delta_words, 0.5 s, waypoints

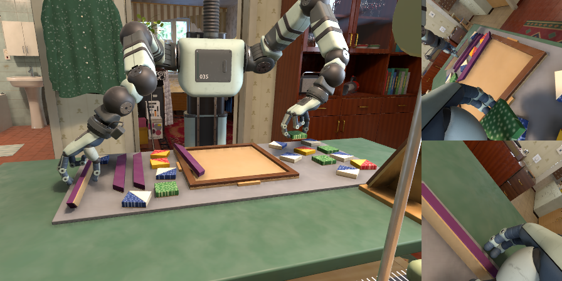R -300 267 592, 1 100 -1, -97 0 -26, 41, tips 13 12 104, 20 66 105, 5 66 106, -9 34 55. L 265 211 822, 0 100 0, 97 0 26, 45, tips 13 -9 104, 20 -67 105, 5 -67 105, -8 -36 47. Base. Camera 297, 0 28 96, 100 -1 0

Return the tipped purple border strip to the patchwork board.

R right 32 up 5 away 8 open 1t500499500i500500500m500500500r500500500 L right 0 close 15t501482497i499510499m500509498r500500500 B500500500
